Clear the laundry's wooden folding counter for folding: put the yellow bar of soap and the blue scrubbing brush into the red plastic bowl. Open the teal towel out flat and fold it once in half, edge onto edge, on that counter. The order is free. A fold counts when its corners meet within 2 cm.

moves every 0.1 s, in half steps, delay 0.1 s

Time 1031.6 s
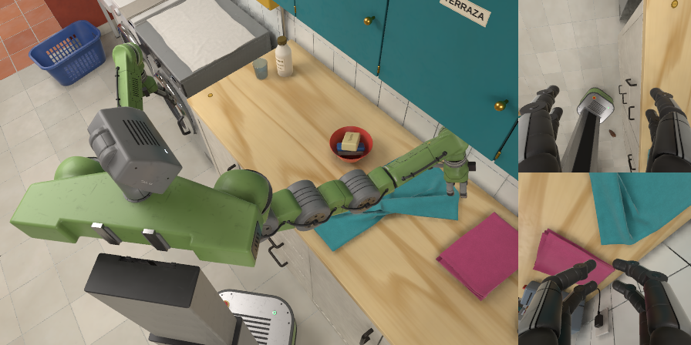C555 R619796427528596492529500596022t518481647i518519646m482520646r482480646e531744400 L359767520500600500590500545126t518574647i518426647m482426647r482574647e361728446

R497546498e501538503 L498548499e501548503
R497544498e501538503 L498546499e501546503
R497538498e501536503 L497540498e501540503
R497536498e501536503 L497536498e501540503
R495534497e501536503 L497536498e501538503
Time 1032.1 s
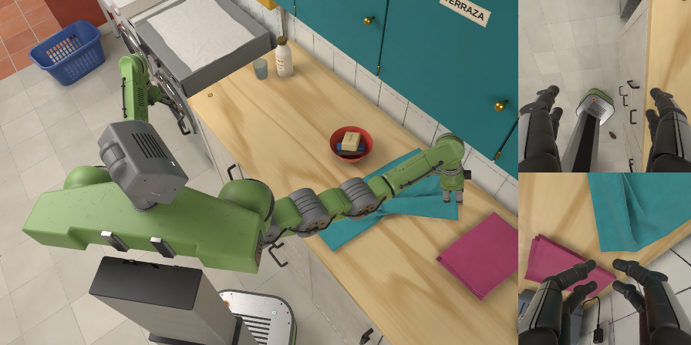C555 R619806427528596492529500596022t518481647i518519646m482520646r482480646e531754400 L359778520500600500590500545126t518574647i518426647m482426647r482574647e361740446

R495536497e501534503 L498538496e501538503
R497530498e502530504 L498532496e501534503
R497532498e502532504 L497534498e501536503
R497534498e502534504 L497536498e499538504
R497534498e502534504 L497536498e501536503
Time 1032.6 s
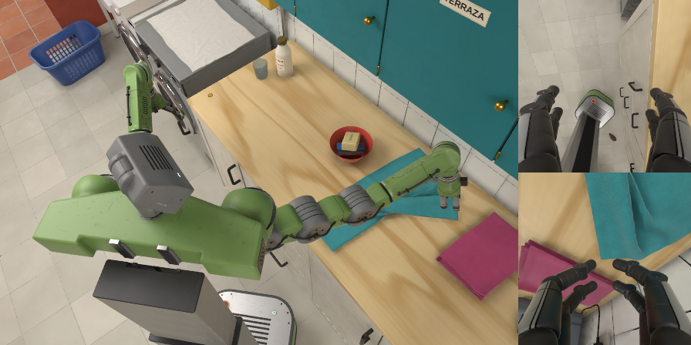C555 R619817427528596492529500596022t518481647i518519646m482520646r482480646e531764400 L359789520500600500590500545126t518574647i518426647m482426647r482574647e361749446

R497534498e502534504 L498536499e501536503
R497534498e502534504 L498536499e502538504
R497534498e501534503 L498536496e501538503
R497528498e502532504 L498530496e501532503
R497518498e502528504 L497520498e499524504
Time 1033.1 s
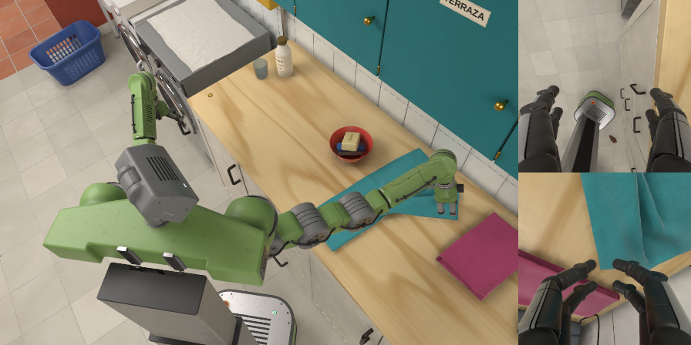C555 R619827427528596492529500596022t518481647i518519646m482520646r482480646e531774400 L359799520500600500590500545126t518574647i518426647m482426647r482574647e361759446

Re504514505
hold
hold
L498500496
hold
R503504499499502497500
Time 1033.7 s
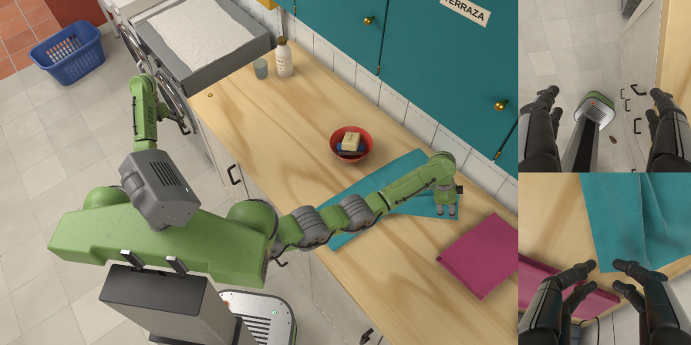C555 R619829427528596492529500596022t518481647i518519646m482520646r482480646e531778400 L359800520500600500589500545126t518574647i518426647m482426647r482574647e361762446

R517516499497502493500
R526528501495500489500
R526536498496500488500
R517536499497500491500
R507528497499500494500
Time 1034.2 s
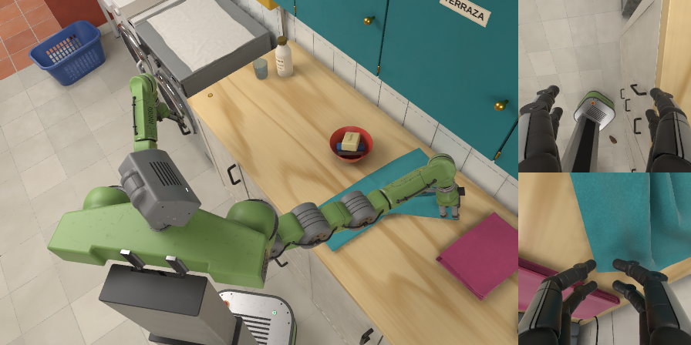C555 R623833427533594489530501595022t518481647i518519646m482520646r482480646e532775401 L359800520500600500589500545126t518574647i518426647m482426647r482574647e361762446

R498514499
R497506498
Rt500499500
hold
hold
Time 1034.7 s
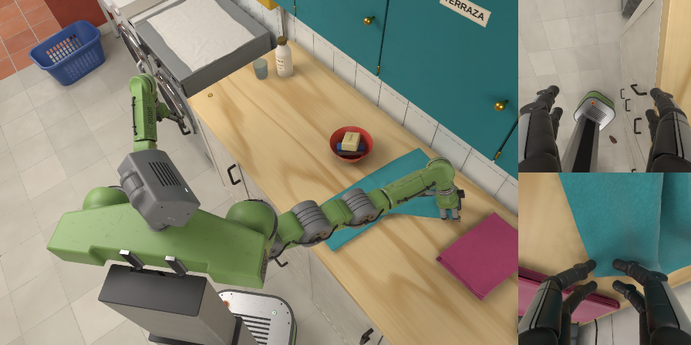C555 R625838427536593488530500595022t518481647i518519646m482520646r482480646e533772401 L359800520500600500589500545126t518574647i518426647m482426647r482574647e361762446

Rt500504500i500497501m500496500r500504500
Ri500497501
Rt500504500i500496500m500496500r500504500
Rt500504500i500495500m500496500r500504500
Rt500504500m500496500r500504500
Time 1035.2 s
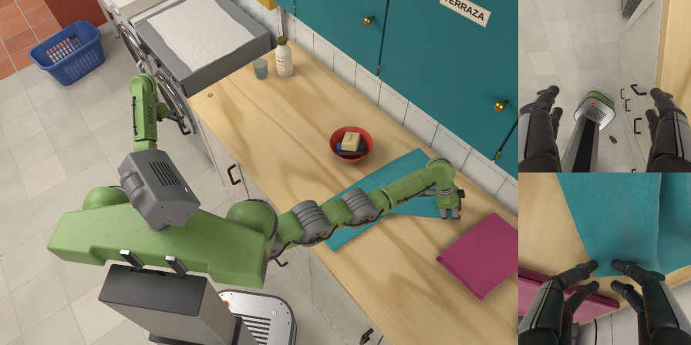C555 R625838427536593488530500595016t518484646i518517646m482516646r482484646e533772401 L359800520500600500590500545126t518574647i518426647m482426647r482574647e361762446

Rt500504500i500496500m500496500r500504500
Rt500504500i500496500m500495500r500504500
Rt500504500i500496500m500495500r500504500
Rt500504500i500496500m500495500r500505500
Rt500504500i500496500m500495500r500505500
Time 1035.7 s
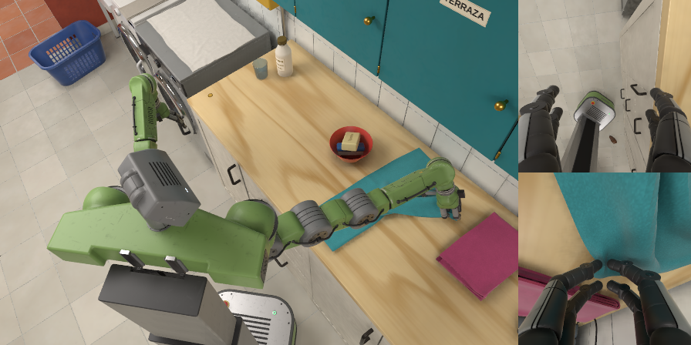C555 R625838427536593488530500595006t518490646i518511646m482510647r482489646e533772401 L359800520500600500590500545126t518574647i518426647m482426647r482574647e361762446

Rt500505500i500496500m500495500r500505500
Rt501505500i500495500m500495500r500505500
Rt501501500i500499500m500494500r500506500
R495506497t500503499i500498499m500496499r500505499
Rt500507497i500491497m500491496r500508496
Rt500511496i500486495m500486493r500513493
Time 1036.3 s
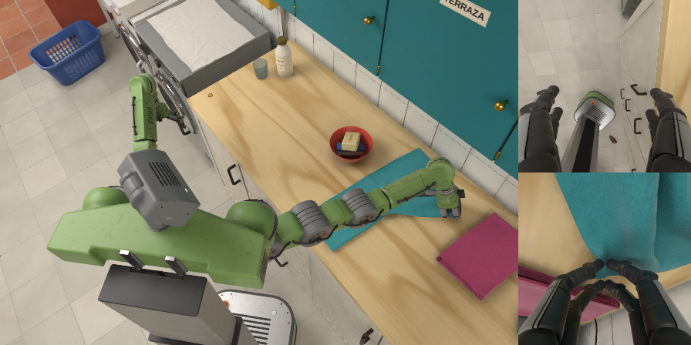C555 R625838427536593488530500595002t518492648i518511647m482506649r482493648e533772401 L359800520500600500589500545126t518574647i518426647m482426647r482574647e361762447

hold
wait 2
R491494506505496503500
R484482516510490507500
R481468525514486507500r500513494
R477458530516482508500i500486494
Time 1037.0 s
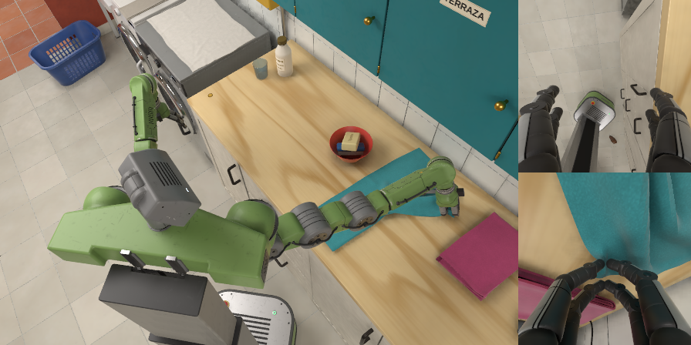C555 R624836430533594494526497597001t518493648i518511648m482505648r482494647e532775401 L359800520500600500590500545126t518574647i518426647m482426647r482574647e361762447

R476456529516482508500
R478462526516484506500t500510495
R483472518511490505500
R491482511507494504500
R495488504505496503500
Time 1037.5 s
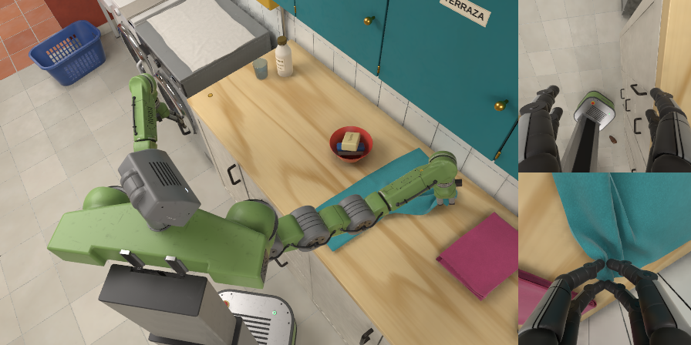C555 R619827437528596510514486598001t518493648i518511648m482505648r482494647e531778399 L359800520500600500589500545126t518574647i518426647m482426647r482574647e361762446

hold
hold
hold
hold
hold
hold
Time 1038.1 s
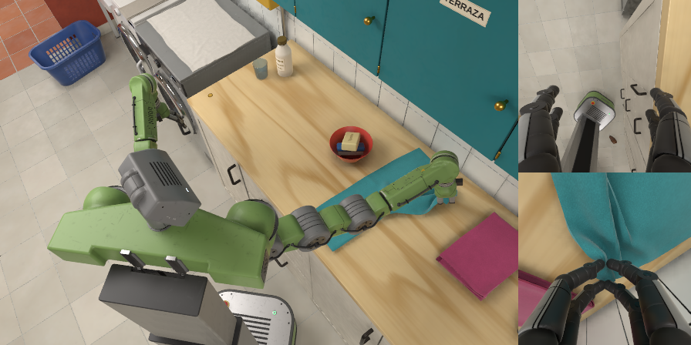C555 R619826438527596512513484598001t518493648i518511648m482505648r482494647e532777399 L359800520500600500590500545126t518574647i518426647m482426647r482574647e361762446

hold
hold
hold
hold
hold
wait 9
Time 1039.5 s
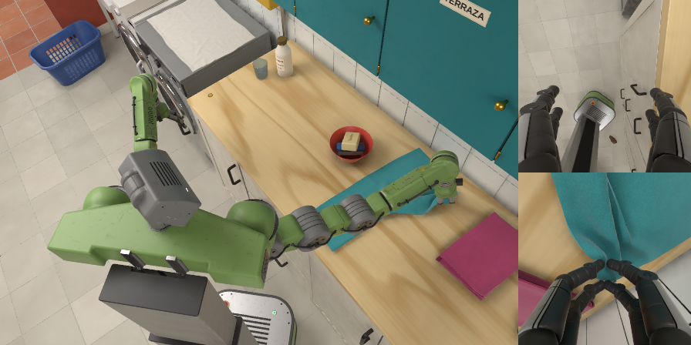C555 R619826438527596512513484598001t518493648i518511648m482505648r482494647e532777399 L359800520500600500590500545126t518574647i518426647m482426647r482574647e361762446

hold
hold
hold
hold
hold
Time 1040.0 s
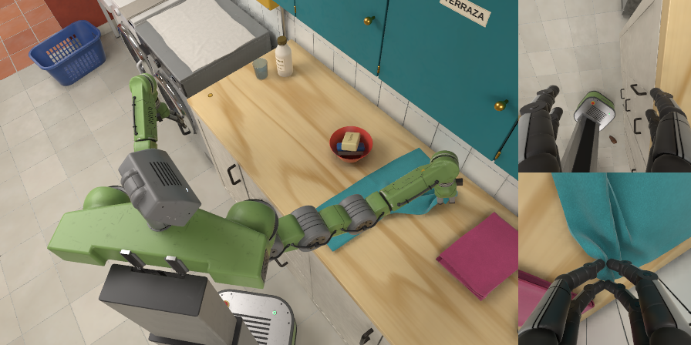C555 R619826438527596512513484598001t518493648i518511648m482505648r482494647e532777399 L359800520500600500590500545126t518574647i518426647m482426647r482574647e361762446

hold
hold
hold
hold
hold
hold
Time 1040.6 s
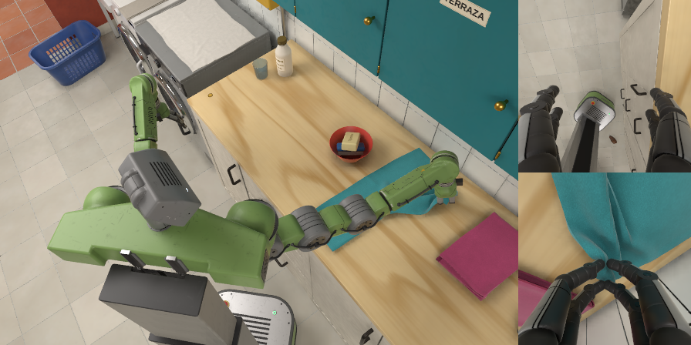C555 R619826438527596512513484598001t518493648i518511648m482505648r482494647e532777399 L359800520500600500590500545126t518574647i518426647m482426647r482574647e361762446

hold
hold
hold
hold
hold
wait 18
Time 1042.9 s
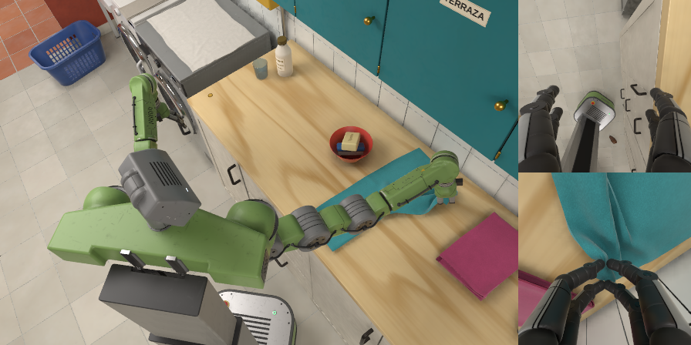C555 R619826438527596512513484598001t518493648i518511648m482505648r482494647e532777399 L359800520500600500590500545126t518574647i518426647m482426647r482574647e361762446

hold
hold
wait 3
R491490518501494496500
R486480539501486491500
R482472555499480487500
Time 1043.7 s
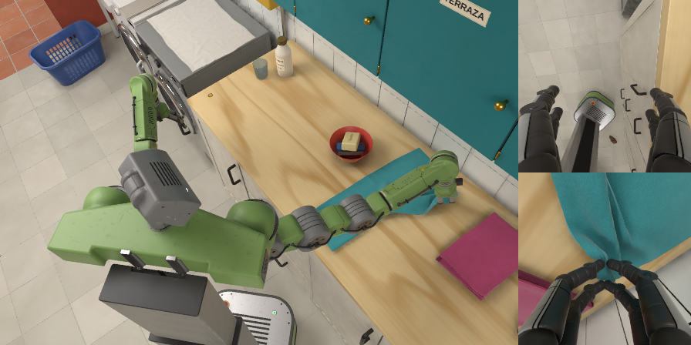C555 R618826439527595512511484598001t518493648i518511648m482505648r482494647e531778399 L359800520500600500590500545126t518574647i518426647m482426647r482574647e361762446

R480470566500476486500
R480476573499474483500
R480482576499474480500
R482494574498474477500
R484502574497474476500
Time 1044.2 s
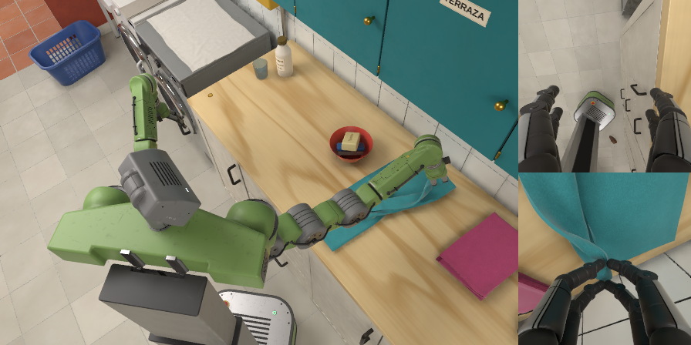C555 R614820457537591518488485598001t518493648i518511648m482505648r482494647e526780407 L359800520500600500589500545126t518574647i518426647m482426647r482574647e361762446

R487510570496474478500
R489514567494476479500
R490520558496480481500
R492520552497484483500
R493526546497486486500
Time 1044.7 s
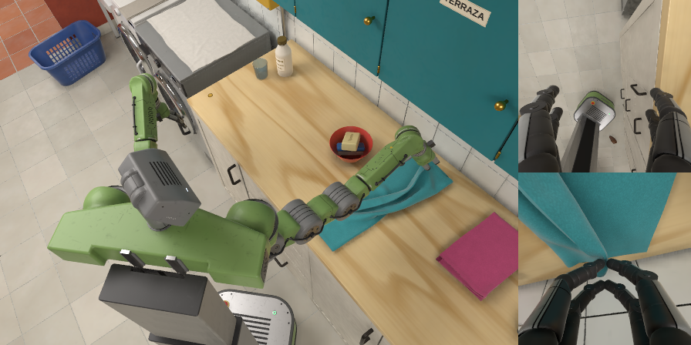C555 R612823476549584524465494593001t519493647i518511648m482505648r482494647e521781414 L359800520500600500590500545126t518574647i518426647m482426647r482574647e361762446

R493524543499486487500
R492524538498488489500
R494520530497490491500
R496512521497494493500
R496506514501496496500
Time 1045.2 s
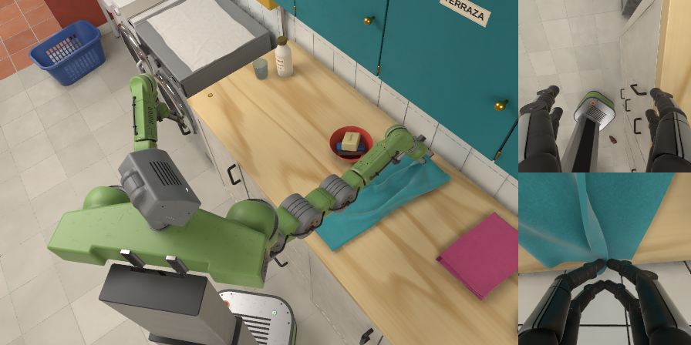C555 R611830488555579527454502589001t519494647i518511648m482505648r482494647e519777419 L359800520500600500590500545126t518574647i518426647m482426647r482574647e361762446

hold
hold
hold
hold
hold
R496498495
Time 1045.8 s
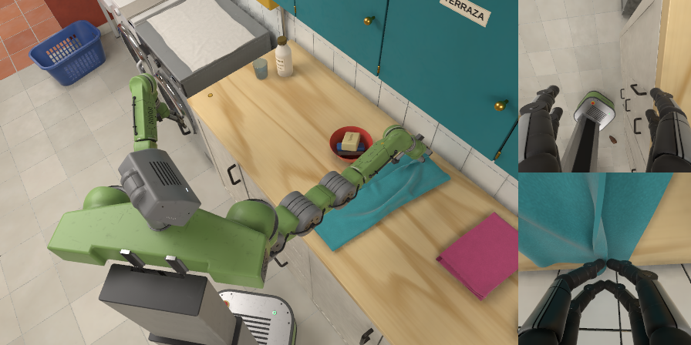C555 R611831490556578528452502588001t519494647i518511648m482505648r482494647e519775420 L359800520500600500590500545126t518574647i518426647m482426647r482574647e361762446

hold
R496496495
hold
hold
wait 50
R492496502
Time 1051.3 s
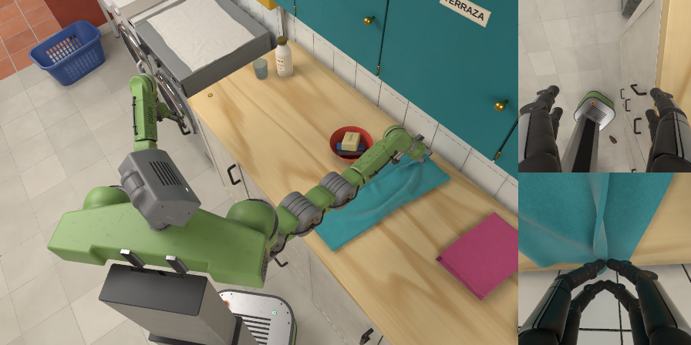C555 R611831490556578528452502588001t518494647i518511648m482505648r482494647e519776420 L359800520500600500590500545126t518574647i518426647m482426647r482574647e361762446

R488496507
R489494509
R490496508
R491496503
hold
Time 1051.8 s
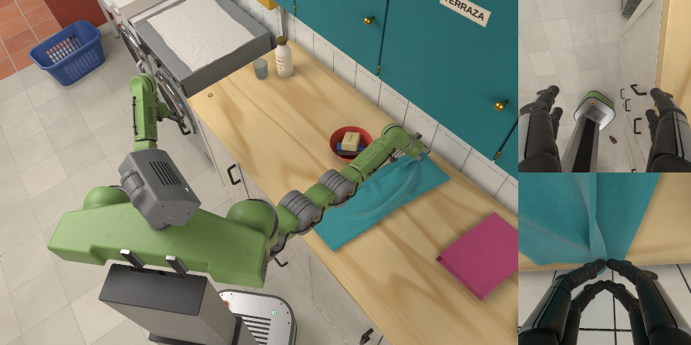C555 R610831492556578528452502588001t518494647i518511648m482505648r482494647e519774421 L359800520500600500590500545126t518574647i518426647m482426647r482574647e361762446

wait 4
Ri500486494r500512494
Rt500502497i500494496m500496496r500504496
Rt500489499i500507499m500511499r500489499
Rt500480499i500516499m500521499r500480499
Rt500480500i500518500m500521500r500480500
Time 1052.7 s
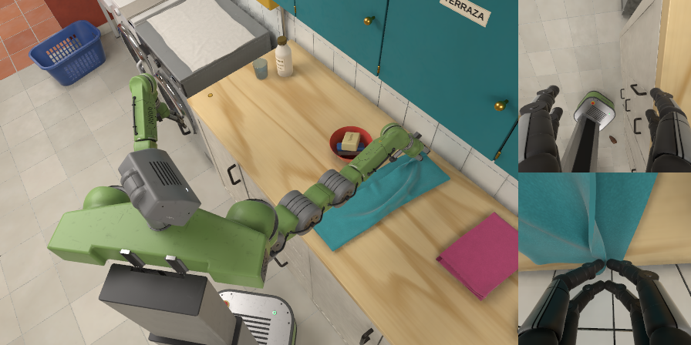C555 R610831492556578528452502588004t518491646i518511646m482507646r482492646e518775421 L359800520500600500590500545126t518574647i518426647m482426647r482574647e361762446

Rt500489500i500512500
Rr500494500
hold
hold
hold
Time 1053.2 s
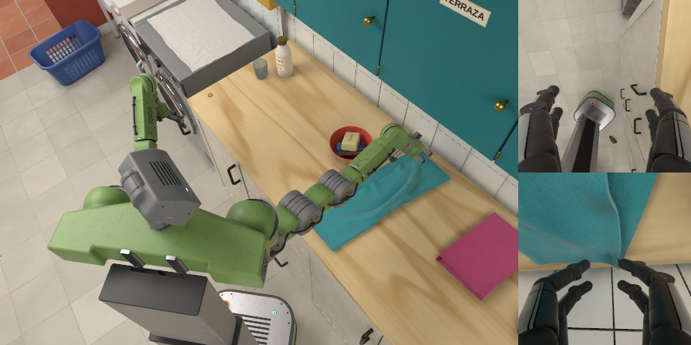C555 R610831492556578528452502588040t518472646i518528646m482528646r482472646e518775421 L359800520500600500589500545126t518574647i518426647m482426647r482574647e361762446

R491494503
R484490509
R476482511
R474478507499500502500
R473474501498500503500
R476468496498500503500
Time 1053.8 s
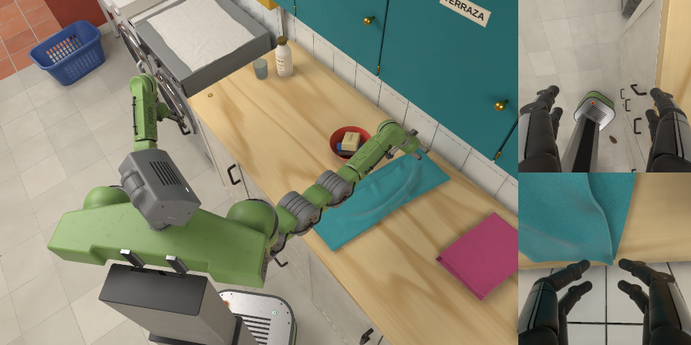C555 R606829495555579528452502588040t518472646i518528646m482528646r482472646e516777422 L359800520500600500590500545126t518574647i518426647m482426647r482574647e361762446

R478476493
R486482493499500502500
R492490494
hold
hold
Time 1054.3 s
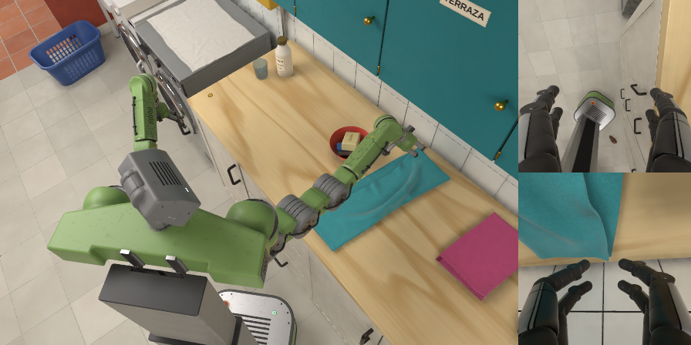C555 R602824494554580527452503588040t518472646i518528646m482528646r482472646e514780422 L359800520500600500590500545126t518574647i518426647m482426647r482574647e361762446

hold
hold
R498494496 L498496496
R498484496e501482503 L498486496e499486504
R497468498e501466503 L497470498e499470504
R497454498e501454503 L497456498e501458506
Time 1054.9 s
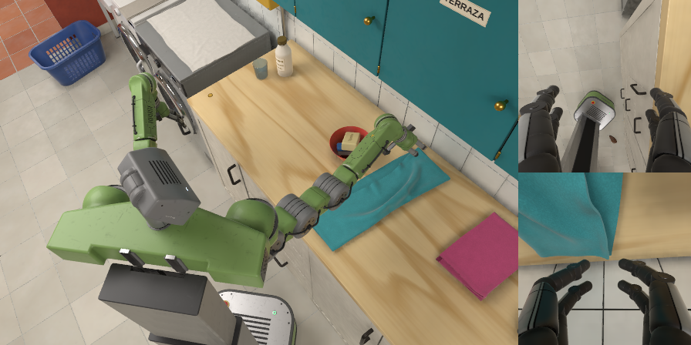C555 R602821494554580527452503588040t518472646i518528646m482528646r482472646e515779422 L359798520500600500590500545126t518574647i518426647m482426647r482574647e361761446

R495444497e502452504 L498448496e501450506
R498448496e502452504 L499450497e501452506
R498454496e502454504 L499456497e501458506
R497460498e501456503 L497460498e501462506
R497458498e501456503 L497458498e499460504
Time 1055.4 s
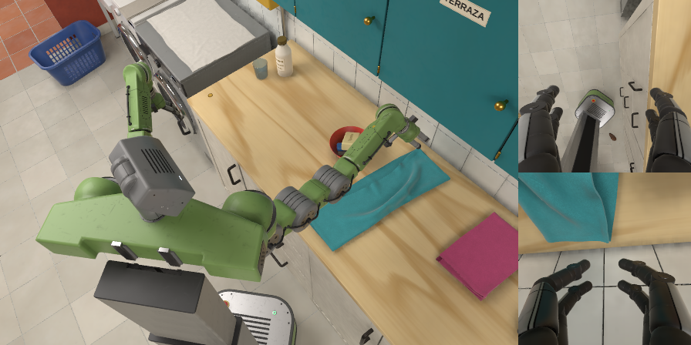C555 R602809494554580527452503588040t518472646i518528646m482528646r482472646e515768422 L359786520500600500590500545126t518574647i518426647m482426647r482574647e361749446

R497458498e501454503 L497458498e499460504
R498456496e501454503 L498458496e501460506
R497456498e501454503 L498460496e501462506
R497458498e501456503 L499460497e501462506
R497462498e501458503 L498464499e501464506
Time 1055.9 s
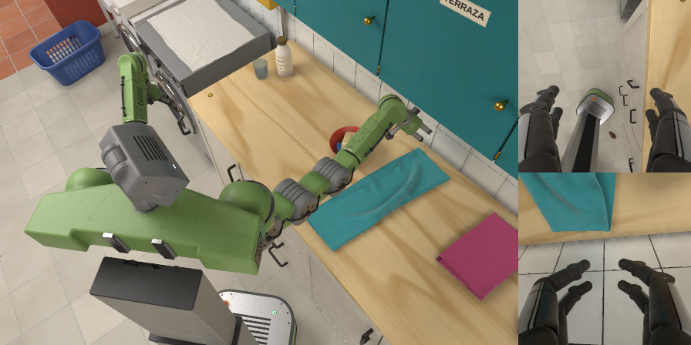C555 R602798494554580527452503588040t518472646i518528646m482528646r482472646e515758422 L359775520500600500590500545126t518574647i518426647m482426647r482574647e361739446

R498470496e501460503 L497470498e499470504
R498480496e501466503 L497482498e501482503
L498494496
R495498497
hold
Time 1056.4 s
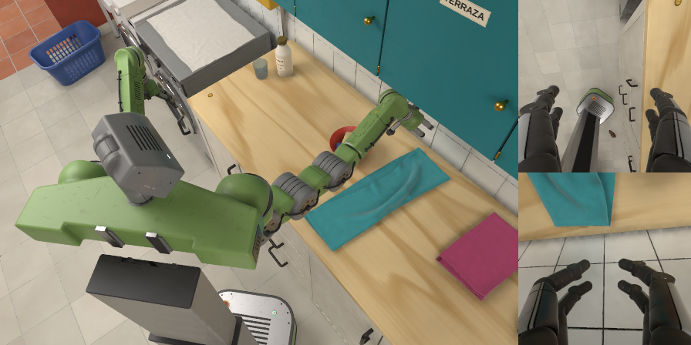C555 R602794494554580527452503588040t518472646i518528646m482528646r482472646e515750422 L359771520500600500589500545126t518574647i518426647m482426647r482574647e361732446

hold
R497496493
R494496472498500503500
R491496446496500509500
R487498419494498516500
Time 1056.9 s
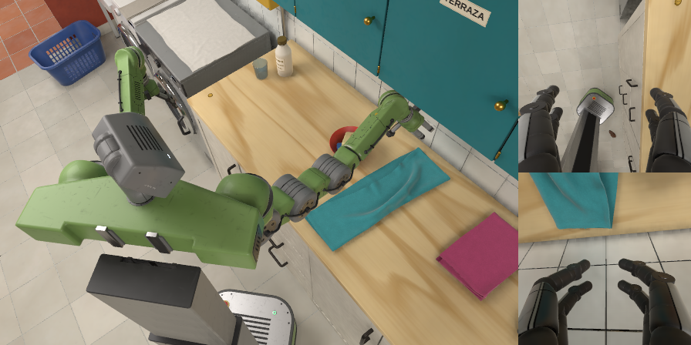C555 R602794491552581526452503588040t518472646i518528646m482528646r482472646e514752421 L359771520500600500590500545126t518574647i518426647m482426647r482574647e361732446

R485498403492498519500
R484500395491498521500
R485500393491498521500
R483504392489500519500
R483504392489500519500
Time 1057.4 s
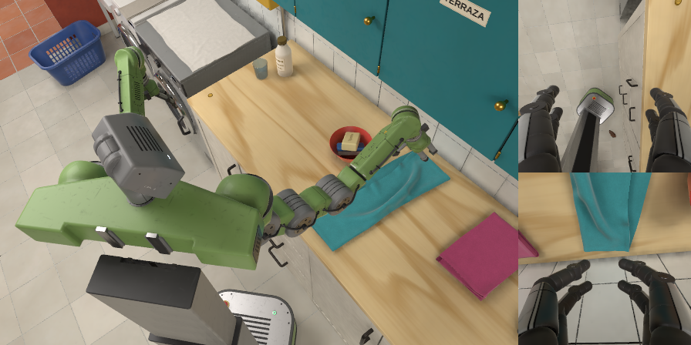C555 R598794465538590522450500587040t518472646i518528646m482528646r482472646e515762409 L359770520500600500589500545126t518574647i518426647m482426647r482574647e361732446

R481506391488498521500
R480506393487498520500
R480508393487498520500
R482508394487496520500
R482508394488496518500
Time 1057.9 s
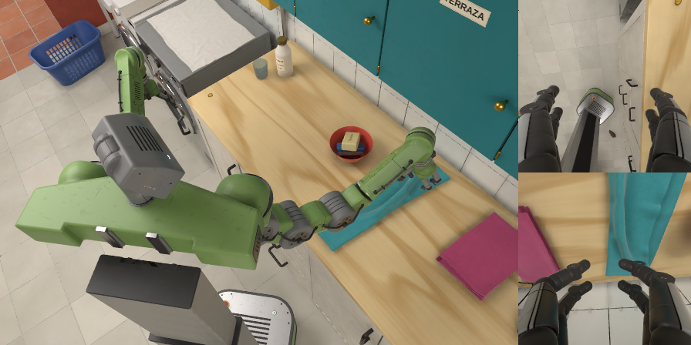C555 R593796440524596514449500586040t518472646i518528646m482528646r482472646e516767397 L359770520500600500589500545126t518574647i518426647m482426647r482574647e361732446

R481508398489498517500
R481506403489498517500
R483506407490496515500e502502465
R485506408491496513500e499498466 Le501502503
R485504411492496512500
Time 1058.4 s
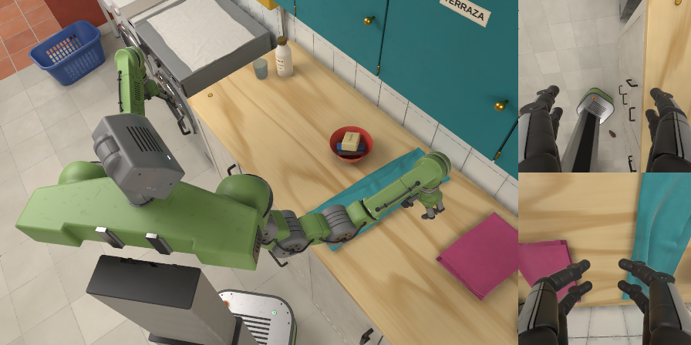C555 R588799412509599505446500584040t518472646i518528646m482528646r482472646e516769387 L359770520500600500590500545126t518574647i518426647m482426647r482574647e361732446

R483504417493496510500
R483506428493496510500
R488502449
R493500467497498505500
R495500482
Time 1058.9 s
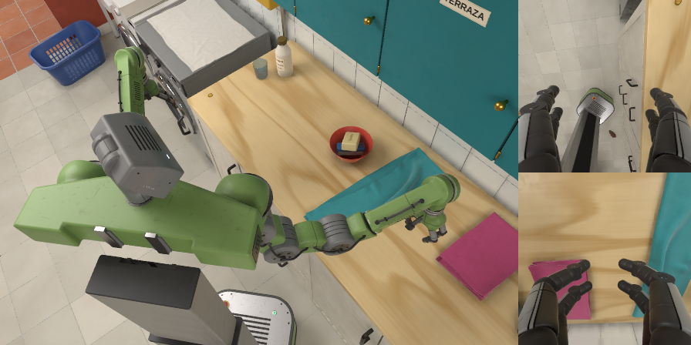C555 R585801394501600501443500582040t518472646i518528646m482528646r482472646e514767379 L359770520500600500589500545126t518574647i518426647m482426647r482574647e361733447

hold
hold
hold
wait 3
R497498501
hold
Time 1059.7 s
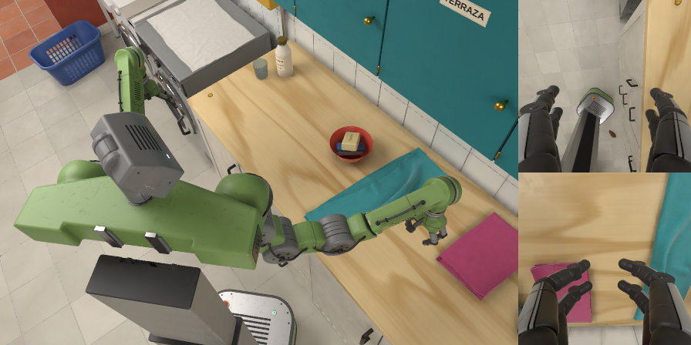C555 R584801392500600500443500582040t518472646i518528646m482528646r482472646e514766378 L359770520500600500590500545126t518574647i518426647m482426647r482574647e361733447

hold
hold
R494504520t500504500i500495500m500495500r500504500
R487512544
R482520567t500504500i500495500
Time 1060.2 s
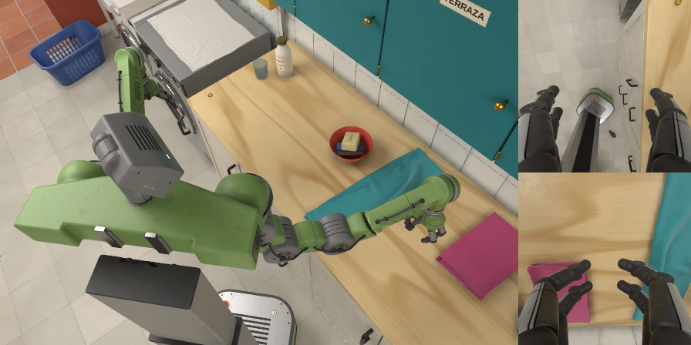C555 R584802396500600500443500582035t518474646i518526646m482526646r482474646e514766379 L359770520500600500589500545126t518574647i518426647m482426647r482574647e361733447

R479524582t500504500i500495500m500495500r500504500
R478526591t500504500i500496500
R479526592t500503500r500504500
R479528592t500503499i500496499m500496499r500504499
R479528592501502498500t500501500i500499500m500499500r500501500
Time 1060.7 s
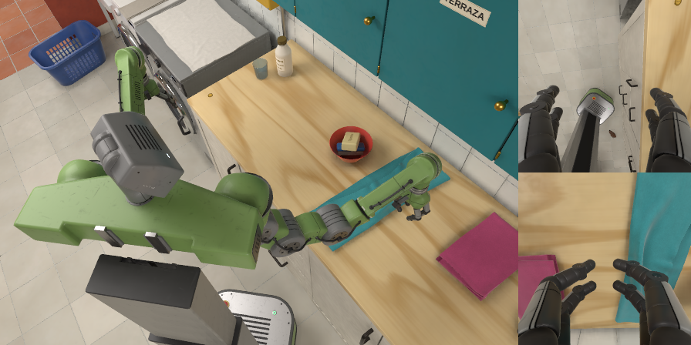C555 R579809419500600500443500582024t518480646i518520646m482520646r482479646e513771388 L359770520500600500590500545126t518574647i518426647m482426647r482574647e361733447

R479528592502502497500t500501500i500497500m500497500r500502500
R481528593502502497500t500504499i500493498m500493498r500506498
R483528594502502497500t500500501i500501501m500501501r500500501
R484528593504504498500i500503501m500503501
R485530587
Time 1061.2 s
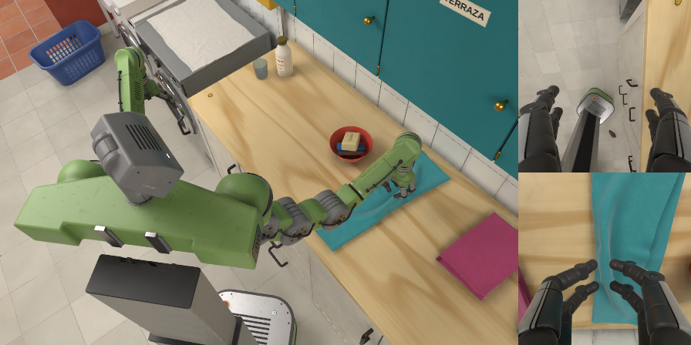C555 R575817444501600500444501583018t518482646i518516646m482516646r482483646e512770400 L359770520500600500590500545126t518574647i518426647m482426647r482574647e361733446

R487534578t500499500
R490532565501502498500
R493528550500502500500e510458538
R495520533e513464528
R495512518e508476517
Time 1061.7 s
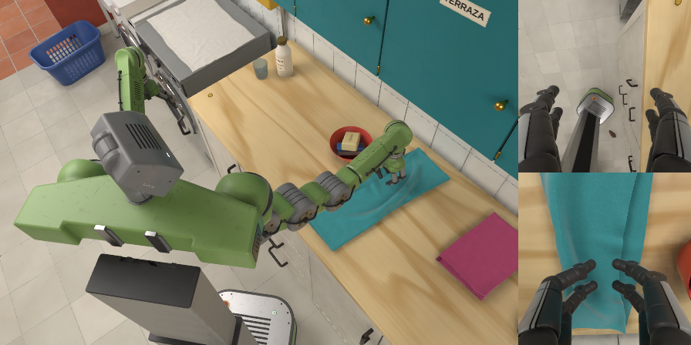C555 R573826462500600499446501584022t518481647i518519647m482519647r482481647e513762411 L359770520500600500589500545126t518574647i518426647m482426647r482574647e361733446

R496506507e503492509
R497498501
hold
R498496496500502500500
hold
